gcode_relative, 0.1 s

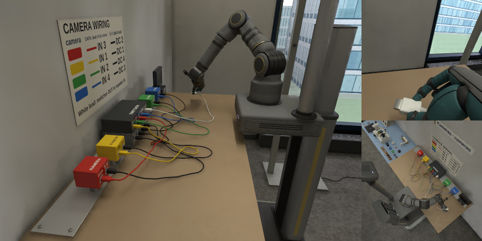R 388 -327 53, 42 -38 -82, -67 -74 0, 6, tips 12 25 104, 17 51 105, 5 38 52. Base. Camera 291 1075 495, 12 -91 -41, -99 -13 1

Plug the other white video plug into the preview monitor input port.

G91 G1 X7.4 Y-5.7 Z0.0 A0.0 B0.0 C3.8 S0.0
M100 (index) -0.7 1.8 1.4
